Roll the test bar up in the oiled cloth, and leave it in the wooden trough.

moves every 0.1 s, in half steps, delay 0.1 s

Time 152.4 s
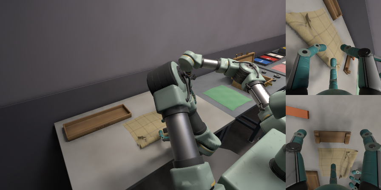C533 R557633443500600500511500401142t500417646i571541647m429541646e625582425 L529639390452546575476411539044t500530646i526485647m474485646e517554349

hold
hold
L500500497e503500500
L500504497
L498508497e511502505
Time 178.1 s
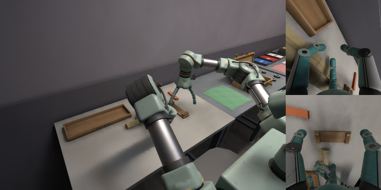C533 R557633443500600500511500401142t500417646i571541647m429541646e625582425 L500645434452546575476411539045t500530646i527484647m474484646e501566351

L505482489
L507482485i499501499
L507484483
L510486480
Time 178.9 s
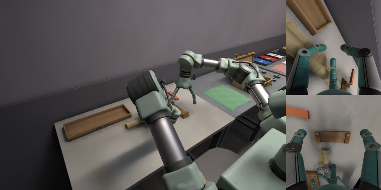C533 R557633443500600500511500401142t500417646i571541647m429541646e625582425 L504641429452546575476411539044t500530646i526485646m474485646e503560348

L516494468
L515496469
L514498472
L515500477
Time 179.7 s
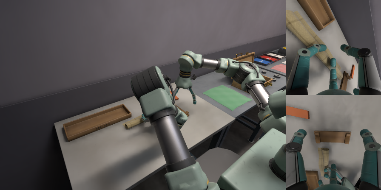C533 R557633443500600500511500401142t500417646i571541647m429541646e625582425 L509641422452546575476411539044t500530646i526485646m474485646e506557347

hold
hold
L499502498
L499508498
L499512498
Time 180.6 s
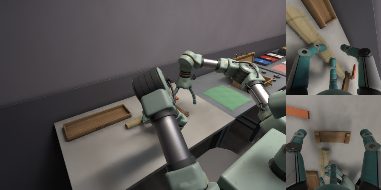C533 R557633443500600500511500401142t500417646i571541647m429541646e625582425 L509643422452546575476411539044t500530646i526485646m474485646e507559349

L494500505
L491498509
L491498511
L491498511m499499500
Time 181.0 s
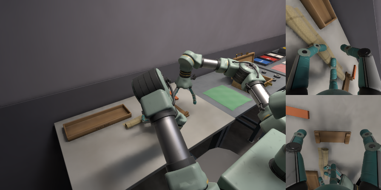C533 R557633443500600500511500401142t500417646i571541647m429541646e625582425 L508644423452546575476411539043t500530646i526485646m474485646e506560349

L491498511
L491498511i501499501
L489498513m499499501
L489498513
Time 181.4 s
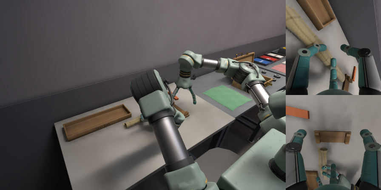C533 R557633443500600500511500401142t500417646i571541647m429541646e625582425 L507644425452546575476411539044t500530646i526485646m474485646e505561349

L488500514
L488502514
L488502514
L488504514i501498500m499498500e496514508
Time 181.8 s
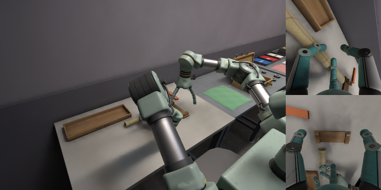C533 R557633443500600500511500401142t500417646i571541647m429541646e625582425 L505644428452546575476411539043t500530646i526486647m474486647e504562350

L489504515
L489506515i501497500m499497500
L489506515i501496501
L489506515i501495501m499496501
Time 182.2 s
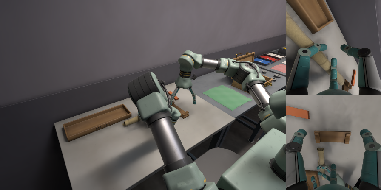C533 R557633443500600500511500401142t500417646i571541647m429541646e625582425 L503644431452546575476411539043t500530646i526487646m474487646e503563350

L489506515m499495501
L491506514i501494501m499494501
L491506511
L491506511
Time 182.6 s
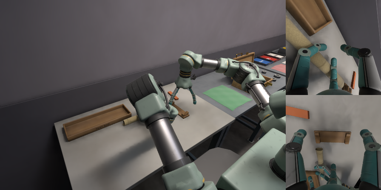C533 R557633443500600500511500401142t500417646i571541647m429541646e625582426 L501644434452546575476411539043t500530646i527487647m474486647e502565351

L488506511i500494500m499494500
L487506512i500494500m499494501
L488506511i500494500
hold
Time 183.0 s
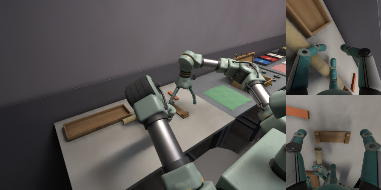C533 R557633443500600500511500401142t500417646i571541647m429541646e625582425 L499644437452546575476411539044t500530646i526485647m473485647e501566351

hold
Lm500496500
Li501497500
hold
Lm501497499
L499504498
L499502498i501497500e505504504
L499500498i501498500
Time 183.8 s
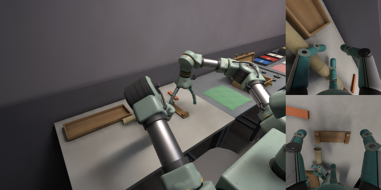C533 R557633443500600500511500401142t500417646i571541647m429541646e625582425 L499644438452546575476411539045t500530646i526484647m474484646e500567351

L498496497
L499494496m500498500
L499490496m500498501
L499486496i501499501m500499501
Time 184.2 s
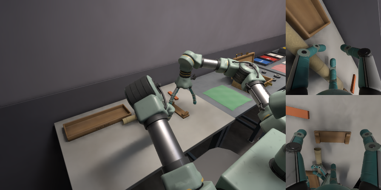C533 R557633443500600500511500401142t500417646i571541647m429541646e625582425 L498644438452546575476411539045t500530646i526483646m474483646e501566351

L500480497i501500501
L500480497i500502500m500502500
hold
Lm500503499
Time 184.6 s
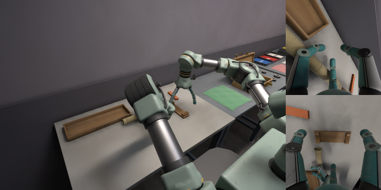C533 R557633443500600500511500401142t500417646i571541647m429541646e625582425 L498642438452546575476411539047t500530646i527483647m473482647e501565350

Li499501500
hold
hold
L501492494498500497500t500509500i508496500m492495500
L503486493494500495500t500512501i510495500m490494501
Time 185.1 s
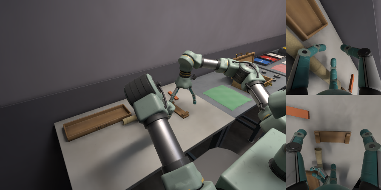C533 R557633443500600500511500401142t500417646i571541647m429541646e625582425 L498641438452546575476411539045t500531646i526484647m473485646e501564350

L504480492487500492500t500510500
L504480492486500491500m495497500
L506480491482500489500i502499500
L505482489481500487500e477496485
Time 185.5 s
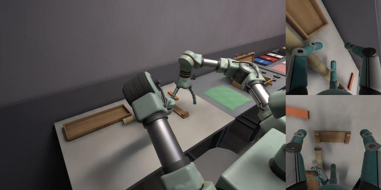C533 R557633443500600500511500401142t500417646i571541647m429541646e625582425 L499639437455554571471416546067t500542647i536480647m464479647e499561347

L505482489478500486500
L503486488477500485500
L505488486477500485500e476506490
L507488485475500483500e471514491
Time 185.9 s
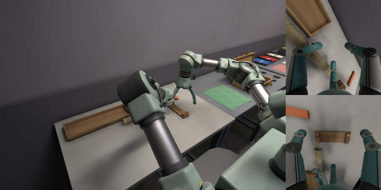C533 R557633443500600500511500401142t500417646i571541647m429541646e625582425 L500637435459565564465424555068t500542646i536479647m463479647e497560345

L505490484473500483500
L505490484471502481500
L507492485471502481500
L507492485471500481500
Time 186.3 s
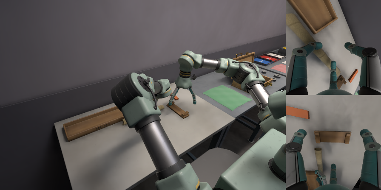C533 R557633443500600500511500401142t500417646i571541647m429541646e625582425 L501636433467578553458437566068t500542646i536479647m463479647e493561343

L506494488470500482500
L505496489470500482500
L505498489470500482500
L505500489471500481500
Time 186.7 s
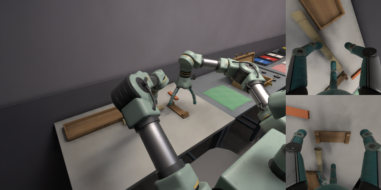C533 R557633443500600500511500401142t500417646i571541647m429541646e625582425 L502636431475589538453454575068t500542646i536479647m463479647e493563344

L503502490473500483500
L503504490473500483500
L503506490474500484500
L503508490475500483500
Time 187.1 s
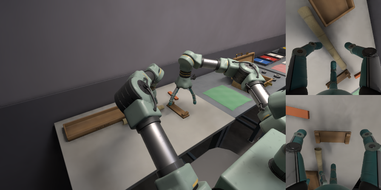C533 R557633443500600500511500401142t500417646i571541647m429541646e625582425 L503637429485596523449472581068t500542646i536479647m463479647e494567347

L504508492477500485500
L503510493478500486500
L504510495481500487500
L503508493482500489500
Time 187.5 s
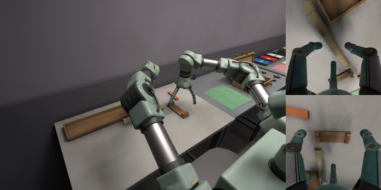C533 R557633443500600500511500401142t500417646i571541647m429541646e625582425 L504639428494599510447489584068t500542646i536479647m463479647e498572352

L501506494486500491500
L501506494487500492500
hold
hold
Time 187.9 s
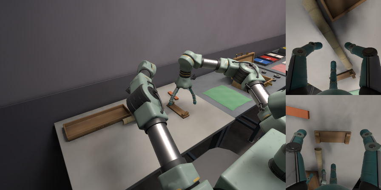C533 R557633443500600500511500401142t500417646i571541647m429541646e625582425 L505641428500600501447499585068t500542646i536479647m463479647e502577356

hold
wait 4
L500498493
hold
hold
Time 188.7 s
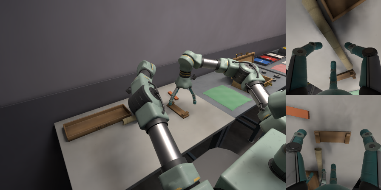C533 R557633443500600500511500401142t500417646i571541647m429541646e625582425 L505641428500600500447500585068t500542646i536479647m463479647e503578357

hold
L501500494
L501504494
L501510494
L501514494
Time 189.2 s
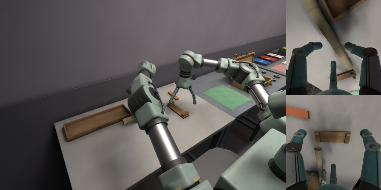C533 R557633443500600500511500401142t500417646i571541647m429541646e625582425 L505641428500600500447500585068t500542646i536479647m463479647e503578357

L499516496
L499516496
L499518496
L501520494
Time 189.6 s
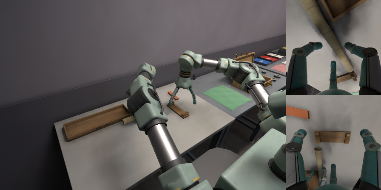C533 R557633443500600500511500401142t500417646i571541647m429541646e625582425 L505644428500600500447500585068t500542646i536479647m463479647e502579357

L502520496
L500518497
L500516497
L499516496
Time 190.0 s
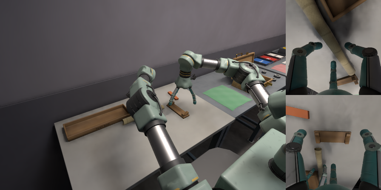C533 R557633443500600500511500401142t500417646i571541647m429541646e625582425 L505648428500600500447500585068t500542646i536479647m463479647e501581357

L498516494
L498514494
L498512494
L501508494
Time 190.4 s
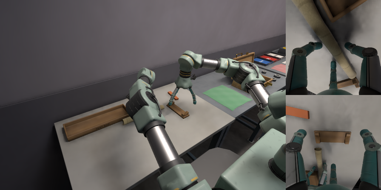C533 R557633443500600500511500401142t500417646i571541647m429541646e625582425 L505651428500600500447500585068t500542646i536479647m463479647e501583357

L501504494
hold
hold
L499498496
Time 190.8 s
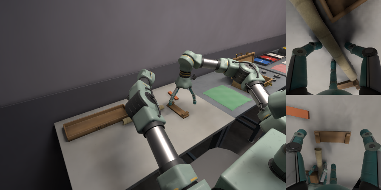C533 R557633443500600500511500401142t500417646i571541647m429541646e625582425 L505652428500600500447500585068t500542646i536479647m463479647e500584358

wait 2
Lt500492500i492504500m507504500
Lt500488500i489506500m510506500
Lt500488500i489506500m510506500
Lt500488500i489506500m511506500
Lt500495500i495503500m509505500
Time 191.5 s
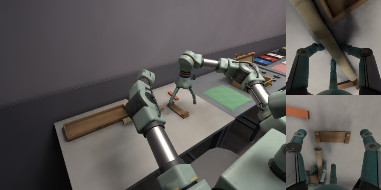C533 R557633443500600500511500401142t500417646i571541647m429541646e625582425 L505652428500600500447500585045t500530647i526485647m473485647e501584358

Lt500495500i495503499m505502500
Lt500498499i497503499m502501499
Lt500485494i483511491m515510492
Lt500474488i470519481m529518482
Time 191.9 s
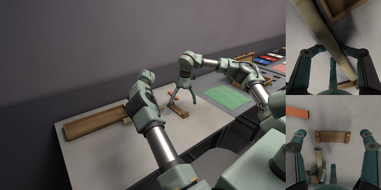C533 R557633443500600500511500401142t500417646i571541647m429541646e625582425 L505652428500600500447500585038t500528647i523486647m478486647e501584358

Lt500467482i464522472m535521474
Li471521477m528520478
Lt500472487i483517487m516516488
Lt500475488i486515490m512514491
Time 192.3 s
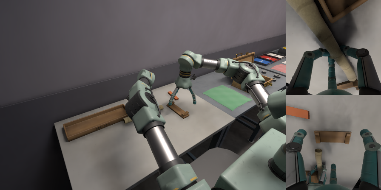C533 R557633443500600500511500401142t500417646i571541647m429541646e625582425 L504653428500600500447500585021t500527647i508489641m492488641e500584358

Lt500476489i487514491m511513492
Lt500477490i488514491m510513492
Lt500478491i489513492m509512493
Lt500479491i490513493m508511494
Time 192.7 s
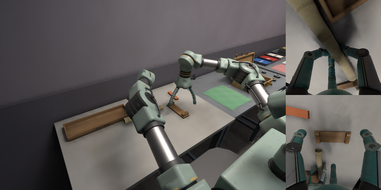C533 R557633443500600500511500401142t500417646i571541647m429541646e625582425 L504652428500600500447500585022t500527647i509488642m491488642e500584358

Lt500480492i491512494m507511495
L501494494i492512494m506511495
L501492494t500481493i493511495m505510496
Lt500482493i494511495m504509496
Lt500483494i495510496m503509497
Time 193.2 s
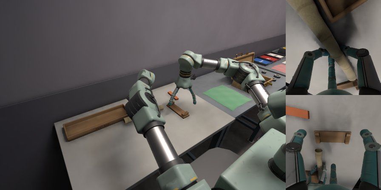C533 R557633443500600500511500401142t500417646i571541647m429541646e625582425 L505652428500600500447500585022t500527647i509488643m491488642e500584358

Lt500484495i497509497m502508498
Lt500486495i498508498m501507499
Lt500487495i499508498m500507499
Lt500488496i501506499m498505500
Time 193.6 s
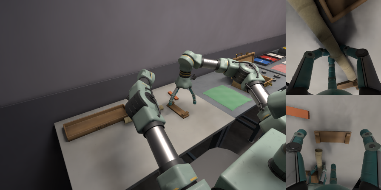C533 R557633443500600500511500401142t500417646i571541647m429541646e625582425 L505652428500600500447500585023t500527648i510487644m490487643e501584358

Lt500489497i502506500m497505501
Lt500491497i503505500m496504501
Lt500492498i503505501m496504501
Lt500494498i505503501m494502501
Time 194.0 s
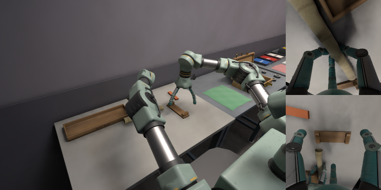C533 R557633443500600500511500401142t500417646i571541647m429541646e625582425 L505652428500600500447500585026t500527648i512487645m487487645e501584358

hold
hold
hold
L501494494
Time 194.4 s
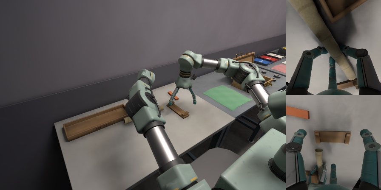C533 R557633443500600500511500401142t500417646i571541647m429541646e625582425 L505652428500600500447500585031t500527648i515486646m483486646e501584358

L501492494
L501488494t500494498i501505500m500504500
L501486494503500500500t500493498i500505499
L501482494
L501480494
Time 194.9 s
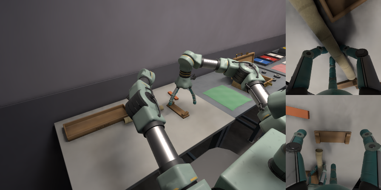C533 R557633443500600500511500401142t500417646i571541647m429541646e625582425 L505651428500600500447500585031t500527648i516486647m482486647e501583357

L501480494t500493498i500504499m500503499
L503482493501500502500
L503486493t500494498m500503499
L501488494i500503500m499502500
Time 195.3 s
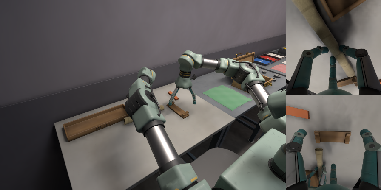C533 R557633443500600500511500401142t500417646i571541647m429541646e625582425 L505649428500600501447499585030t500525648i517487646m482487646e500581357

hold
hold
hold
hold
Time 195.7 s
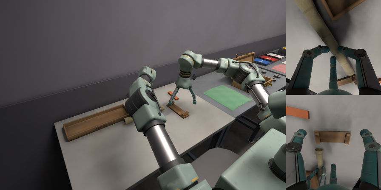C533 R557633443500600500511500401142t500417646i571541647m429541646e625582425 L505648428499600501447499585026t500522646i517490646m481489646e501581357

L501498494
L501500494t500502500i502500500m498499500
L501502494t500509501i509495501m492496501
L501502494499500498500t500517501i517491501m485492501
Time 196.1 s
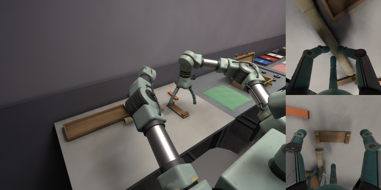C533 R557633443500600500511500401142t500417646i571541647m429541646e625582425 L505648428499600501447499585026t500522646i517490646m481489646e501580357

L500504493t500518500i517490500m485491500
hold
L500500493499500498500
L501498494
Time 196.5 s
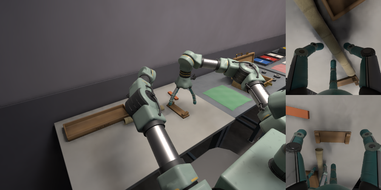C533 R557633443500600500511500401142t500417646i571541647m429541646e625582425 L505649427500600500447500585063t500541647i534480647m466480647e500581357

hold
Lm499500500
hold
hold
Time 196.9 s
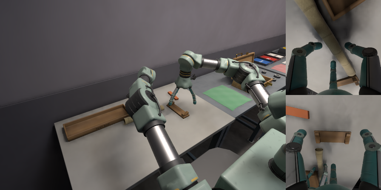C533 R557633443500600500511500401142t500417646i571541647m429541646e625582425 L505649427500600500447500585067t500542647i536479647m464479647e501581357

hold
L499500496
hold
hold
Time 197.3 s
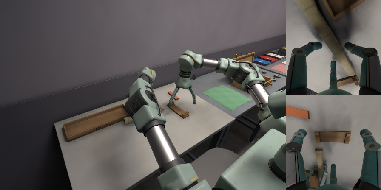C533 R557633443500600500511500401142t500417646i571541647m429541646e625582425 L505649427500600500447500585068t500542647i536479647m464479647e501581357

hold
L501502494
L501504494
L501506494
